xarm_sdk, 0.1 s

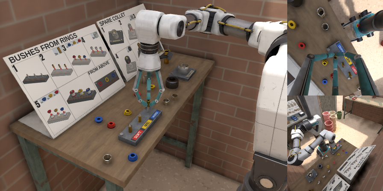R 445 1 65, 0 0 -100, -57 82 0, 8, tips 0 -9 199, 9 5 200, -9 6 200. Base. Camera 15 610 573, 50 -68 -54, -80 -60 0
arm.set_servo_cartesian([444.6, 1.1, 64.9, -179.8, -0.1, -145.4])
arm.set_gripper_position(37)
arm.move_thumb(0.0, -9.2, 199.4)
arm.move_index(9.2, 5.4, 200.3)
arm.move_middle(-8.9, 6.0, 200.2)
base.move(0.0, 0.0, 0.0)

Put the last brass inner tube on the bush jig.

arm.set_servo_cartesian([444.3, 0.3, 61.9, -179.8, -0.1, -145.4])
arm.set_gripper_position(0)
arm.move_thumb(0.0, -3.6, 197.7)
arm.move_index(3.3, 1.3, 198.5)
arm.move_middle(-2.9, 1.3, 197.9)
base.move(-0.1, 0.1, 0.0)
